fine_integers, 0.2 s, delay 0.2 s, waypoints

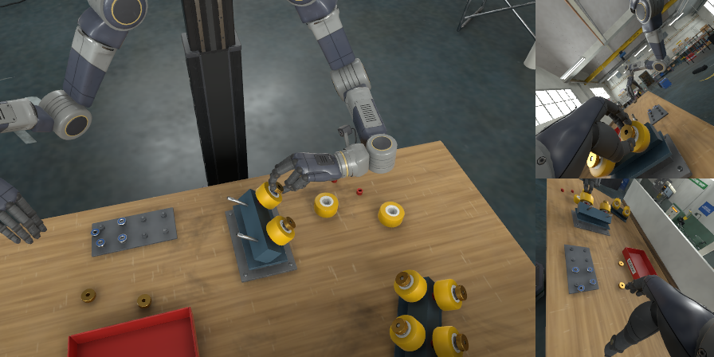R 389 -491 153, 0 0 -100, 71 70 0, 96, tips 15 -12 123, 21 106 124, 4 106 125, -13 107 122, -28 104 102. L 424 59 126, 0 -71 -70, 5 70 -71, 21, tips 16 -28 124, 24 -64 126, 6 -65 125, -10 -43 56, -22 -41 51. Base. Camera 1010 -122 870, -63 16 -76, 26 97 0
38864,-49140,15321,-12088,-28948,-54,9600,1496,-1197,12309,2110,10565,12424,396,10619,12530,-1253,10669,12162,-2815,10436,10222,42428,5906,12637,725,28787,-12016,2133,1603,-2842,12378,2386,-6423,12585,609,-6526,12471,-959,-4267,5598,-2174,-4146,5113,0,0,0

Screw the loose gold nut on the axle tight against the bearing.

38904,-49140,15303,-12086,-28946,-53,9600,1493,-1193,12310,2113,10562,12425,394,10616,12531,-1256,10666,12164,-2816,10434,10224,42437,5958,12470,8912,25333,-10588,661,1561,-4307,11990,2240,-5542,12337,598,-6176,12296,-968,-4289,5581,-2121,-4068,5139,16,-11,6
